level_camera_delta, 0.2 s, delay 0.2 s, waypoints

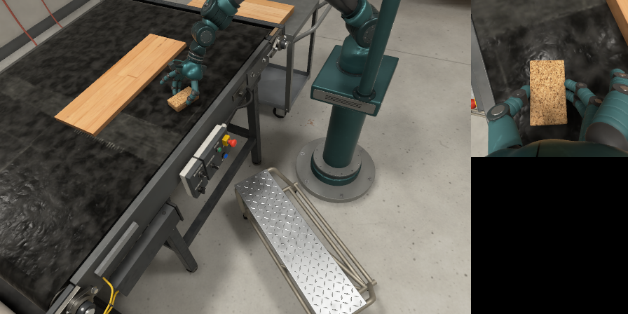R -288 825 946, -46 82 -36, -67 -5 74, 55, tips 0 -41 144, 35 97 134, 12 33 146, -12 33 146, -35 97 134. Camera 1715, -8 79 60, 100 10 0

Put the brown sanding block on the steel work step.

R505461497500500500486t500533491i500489507m500474493r500474493l500489507
